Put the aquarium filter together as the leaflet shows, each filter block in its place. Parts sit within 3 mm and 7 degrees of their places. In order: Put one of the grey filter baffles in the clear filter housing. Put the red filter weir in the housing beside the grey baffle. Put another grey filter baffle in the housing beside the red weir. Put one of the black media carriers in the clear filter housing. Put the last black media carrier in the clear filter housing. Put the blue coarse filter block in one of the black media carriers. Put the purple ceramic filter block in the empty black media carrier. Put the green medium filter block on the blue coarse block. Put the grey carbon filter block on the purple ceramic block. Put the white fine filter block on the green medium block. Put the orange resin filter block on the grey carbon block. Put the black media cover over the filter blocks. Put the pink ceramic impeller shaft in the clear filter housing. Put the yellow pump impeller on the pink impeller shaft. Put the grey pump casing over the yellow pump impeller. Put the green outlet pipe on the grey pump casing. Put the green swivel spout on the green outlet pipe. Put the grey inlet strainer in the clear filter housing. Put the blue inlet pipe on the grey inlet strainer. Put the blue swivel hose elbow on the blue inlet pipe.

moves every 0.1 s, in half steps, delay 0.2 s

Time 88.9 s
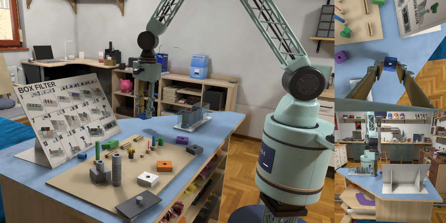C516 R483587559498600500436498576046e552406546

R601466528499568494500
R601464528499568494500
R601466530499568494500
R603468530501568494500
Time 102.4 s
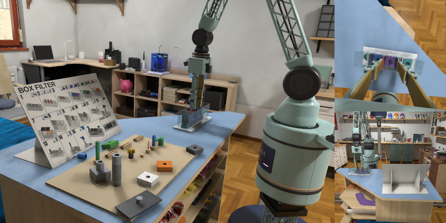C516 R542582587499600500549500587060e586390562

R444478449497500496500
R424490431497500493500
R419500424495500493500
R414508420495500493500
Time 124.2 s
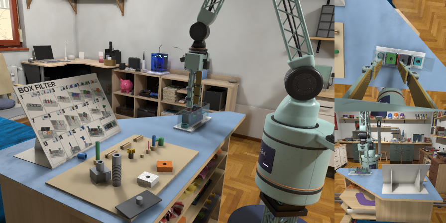C516 R535576566500600503549498587066e586387545

R463510387494498501500
R464508385
R464508385
R464508385
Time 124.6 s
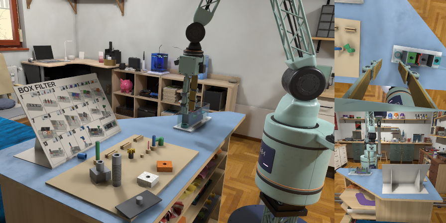C516 R528578543500600504548497588066e581388533

R462510385492498500500
R464508385
R462508385
R464508385
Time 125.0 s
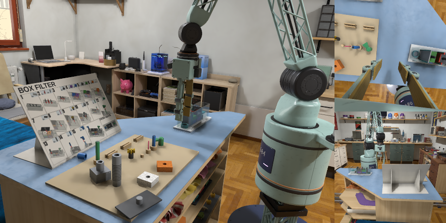C516 R520579520500600503548497588066e575391520

R464510385
R464508385494498501500
R464508385
R462508385
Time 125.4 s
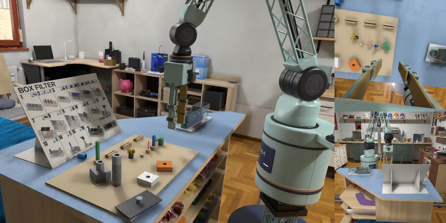C516 R513581496500600503547497588066e570395507

R462510385
R462510385492498501500
R462510385
R462508385
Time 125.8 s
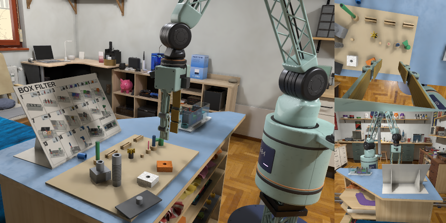C516 R505582473500600503547497588066e566400494

R465510387
R466512392
R467516400
R472520418
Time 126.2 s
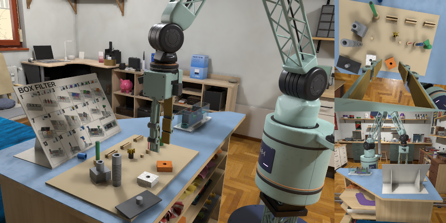C516 R498584450500600502546498589066e561406481

R480524437496498501500
R487524462
R492522481
R497512494
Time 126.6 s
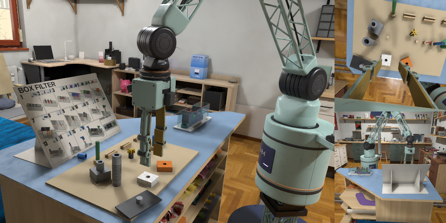C516 R493587435501600502545498589066e557413472

hold
hold
hold
hold
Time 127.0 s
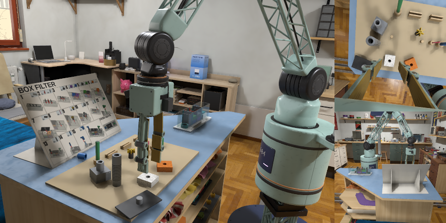C516 R493590433500600500545500589066e556413472

R498512500
R494524501
R494536501
R494538501
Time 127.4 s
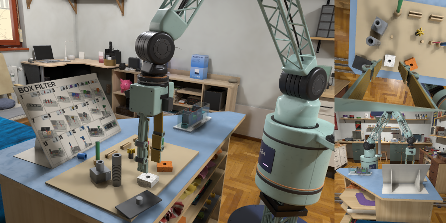C516 R492591433500600500545500589066e555415471

R498536500
R500532500
R500522500
R500514500
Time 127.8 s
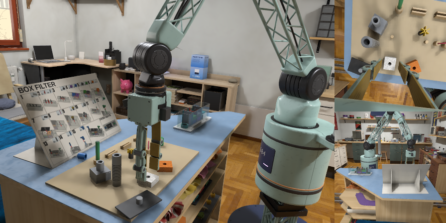C516 R492599434501600500545500589066e551419469

hold
hold
R500500500
hold
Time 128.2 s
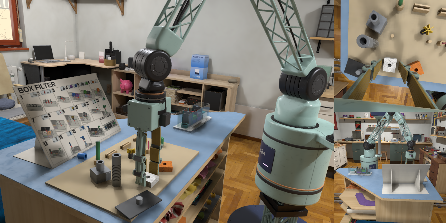C516 R492601434500600500545500589066e550420469

hold
R500500500500502500468
hold
R500500500500500500500
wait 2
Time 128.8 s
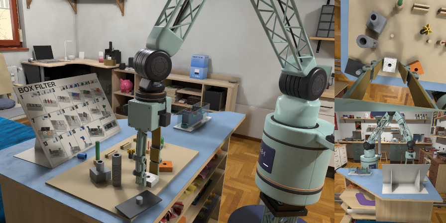C516 R492601434500600500546500589062e550420469

hold
hold
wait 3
R500484500
R501466506
